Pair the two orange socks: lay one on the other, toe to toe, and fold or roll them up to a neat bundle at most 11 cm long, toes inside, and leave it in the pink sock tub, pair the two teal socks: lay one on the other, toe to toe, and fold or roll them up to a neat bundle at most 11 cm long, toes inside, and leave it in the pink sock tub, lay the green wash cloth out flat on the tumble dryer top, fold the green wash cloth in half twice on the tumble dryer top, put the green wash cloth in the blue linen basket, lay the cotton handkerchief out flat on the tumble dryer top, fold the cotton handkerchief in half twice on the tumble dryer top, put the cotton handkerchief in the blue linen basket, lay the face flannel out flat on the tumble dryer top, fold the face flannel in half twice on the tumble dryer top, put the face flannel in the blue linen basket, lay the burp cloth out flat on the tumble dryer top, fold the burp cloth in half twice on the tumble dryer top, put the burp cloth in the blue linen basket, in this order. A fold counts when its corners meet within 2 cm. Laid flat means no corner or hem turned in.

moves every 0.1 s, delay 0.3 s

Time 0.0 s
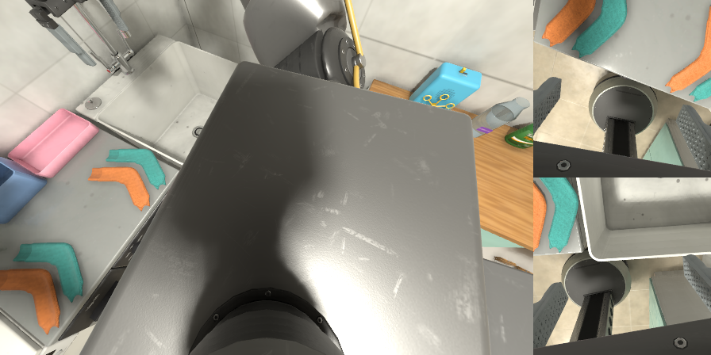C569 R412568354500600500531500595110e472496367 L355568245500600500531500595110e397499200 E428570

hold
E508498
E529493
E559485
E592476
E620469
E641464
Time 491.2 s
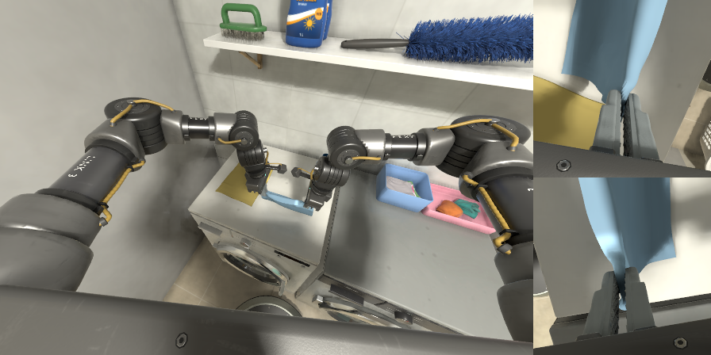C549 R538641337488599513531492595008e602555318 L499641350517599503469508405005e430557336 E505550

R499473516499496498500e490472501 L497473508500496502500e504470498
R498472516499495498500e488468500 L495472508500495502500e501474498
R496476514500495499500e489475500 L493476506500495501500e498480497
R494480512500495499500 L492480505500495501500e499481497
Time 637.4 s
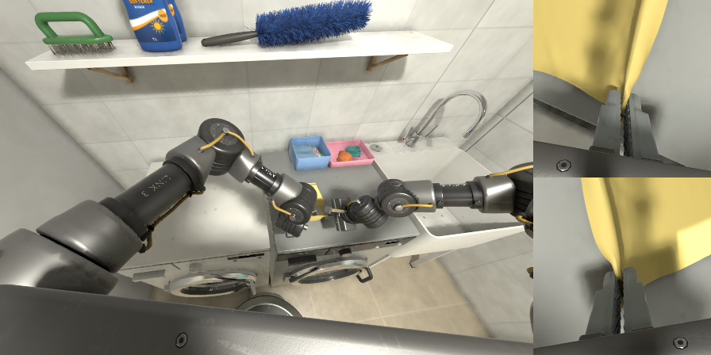C549 R561663336476588542489455589005e632568297 L525662331513588546512545411006e474567327 E505550

R501508486e505508492 L501509486
R501504492e503504495 L500505492
R500502496 L500502496
hold
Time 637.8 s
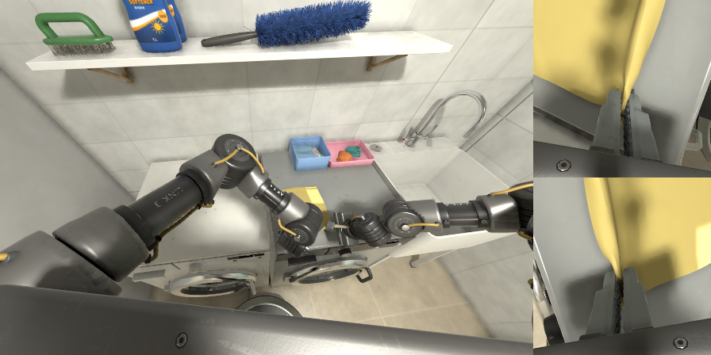C549 R562669327475587543489453588005e635574292 L526669322512587548511547412006e480574323 E505550

hold
R500500500
R500500500500500500515 L499500500501501500514
R500500500500500500511 L499500500501500500510
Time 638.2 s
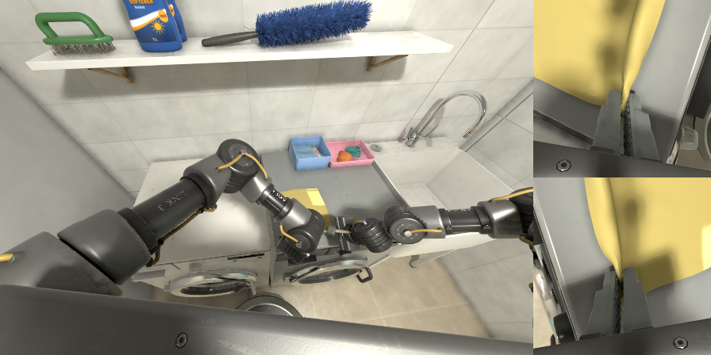C549 R563670324475587543489453588005e636575290 L527670320512587548511547412006e481575322 E505550

L500500500500500500500
hold
R500500500500500500510 L500499500500500499506
R500499498 L500499497499500499500
R500498495498500500521 L500498495498500500522
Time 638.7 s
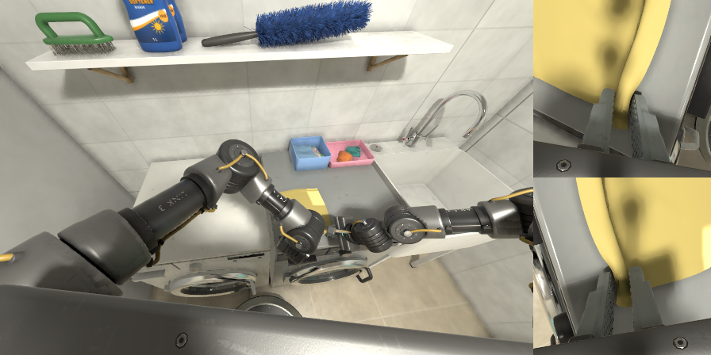C549 R563670324475587543489453588016e636575290 L526670320513587548511547412020e481576322 E505550

R500497492496500500500 L500498492496500500500
R500497490494500499504 L501497490494500499505
R500498489492500499500 L501498490492500499500
R501497491491500499500 L501497491491500499500
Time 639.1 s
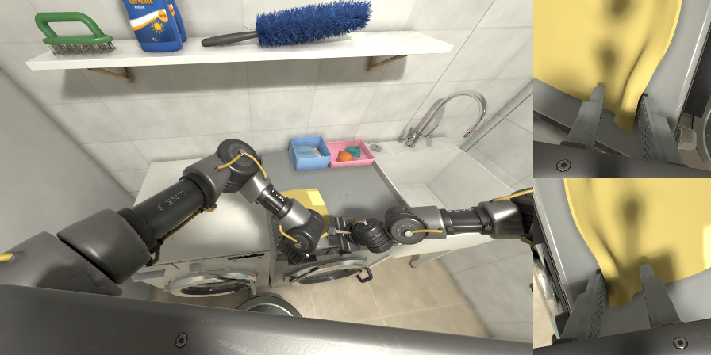C549 R563670323475587542489454588038e637575290 L527670319513587547511546412038e481575322 E505550

R501495493491500499500 L501495493492500499500
R501491496493500499500 L500491496493500498500
R500485499492500500500 L500486498492500498500e485485511
R500481501491500500500 L499481501491501498500
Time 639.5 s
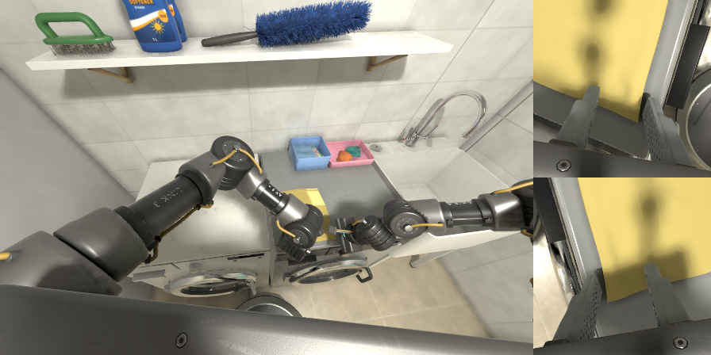C549 R563669319476591533488464592042e635571293 L527669315514592538512536407043e478574324 E505550

R499481508491500499500 L499481508492501498500
R498485514493500499500 L498485515493500498503
R497488519494500499500 L497488519494500499500
R497490520495499500500e488485512 L497490520496500500500
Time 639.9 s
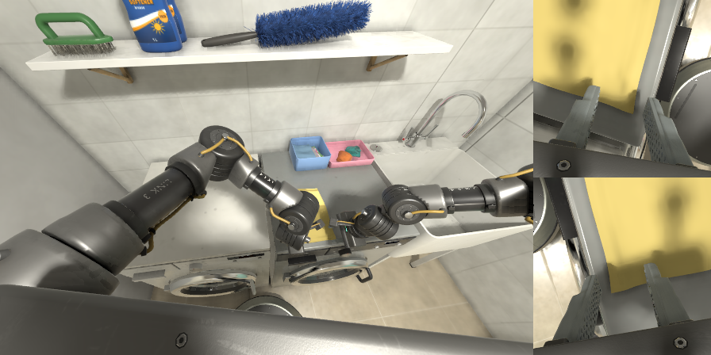C549 R563663319476595522488475596042e633564297 L527663314517595527512525404043e472569328 E505550

R497490521496499500500 L498491520496500500496
R498491520497500499500 L498491520496500499500
R497491520497500499500 L497491521497500499500
R497491520497500500500 L497491520498500499500
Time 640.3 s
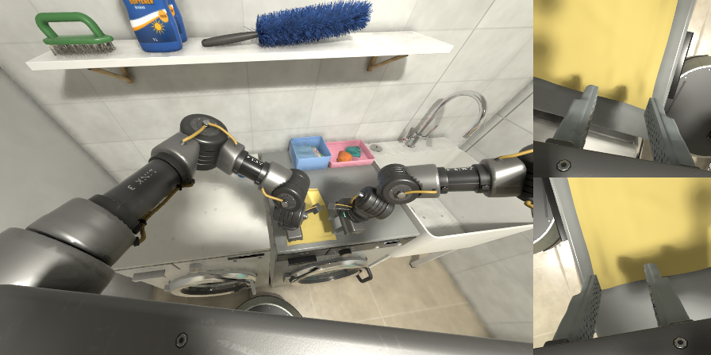C550 R563658325477596513488484598042e629557302 L526658321518597519512517402046e464565331 E505550

R498493516498500500500 L498493516498500500500
R499496510 L499496510
R500498505 L500498504
R500499501 L500499501
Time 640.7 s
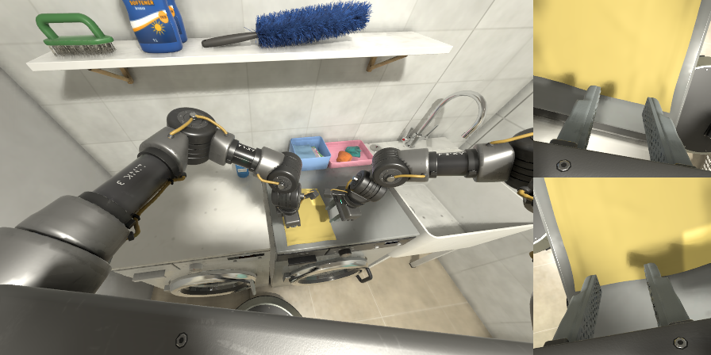C549 R562654334478597509487488599042e624553306 L525654330519597514512512401042e458562333 E505550

hold
hold
R499501504499500500500 L499501504499500500500
R499502509499500500503 L499502509
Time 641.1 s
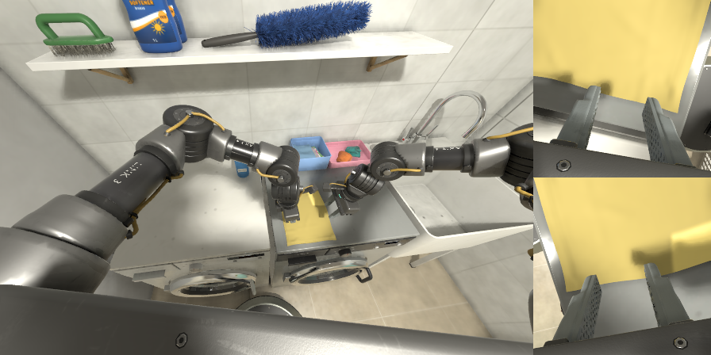C549 R561653337478597508487489599042e622552307 L525653332519597513512511401042e457561334 E505550

R498504516498500500500 L498503517498500499500
R498505522498500499500 L497505523
R497505527498500499496 L497506527498500500500
R496505529498500500495e479501513 L497506528497500500503e499501500
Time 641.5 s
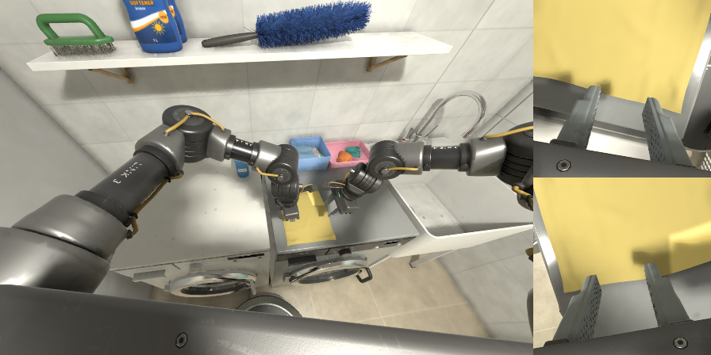C549 R561653339478597507487490599042e621553308 L525653334519597512512510401042e456562334 E505550

R497506529497500500500 L498506528497500499500e500500500
R498506528497500500500 L497506528497500499500
R497507528497500499500 L497507528497500500496
R497508528497500499500 L497508528497500500495
